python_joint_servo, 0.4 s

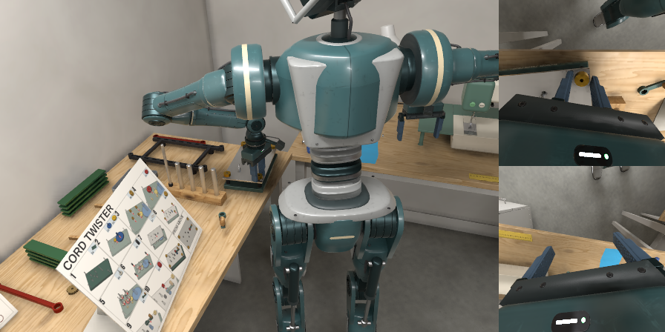R joints 68 88 -95 135 -110 72 -130, 273 -332 166, 0 0 -100, 0 100 0, 110. L joints 51 58 -98 129 47 -74 133, 256 204 66, 0 0 -100, -80 60 0, 33. Torso joints 501. Base. Camera -903 210 869, 84 2 -55, -3 -100 -7
right.servo_j([1.184, 1.537, -1.652, 2.357, -1.923, 1.256, -2.263])
right.gripper.move(0.110)
left.servo_j([0.899, 1.011, -1.714, 2.259, 0.817, -1.286, 2.320])
left.gripper.move(0.033)
torso.move(0.501)
base.move(0.000, 0.000, 0.000)

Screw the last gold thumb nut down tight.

left.servo_j([0.897, 1.005, -1.713, 2.259, 0.813, -1.292, 2.328])
left.gripper.move(0.029)
